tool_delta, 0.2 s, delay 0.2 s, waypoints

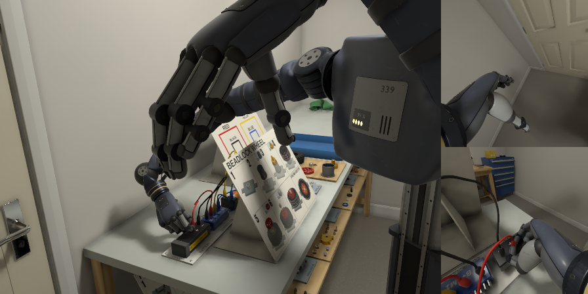R -104 556 952, 60 80 4, 12 -4 -99, 2, tips 20 34 106, 19 56 107, 6 45 62, -10 43 56, -22 42 51. L 5 98 311, 0 100 0, 89 0 45, 96, tips 15 12 123, 21 -106 124, 4 -106 125, -13 -107 122, -28 -104 102. Camera 600, -1 31 95, 100 4 0

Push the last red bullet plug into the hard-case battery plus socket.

R503501497500501500499t500520488i503483489m500499501r500500500l501499501 L501498500500500500500
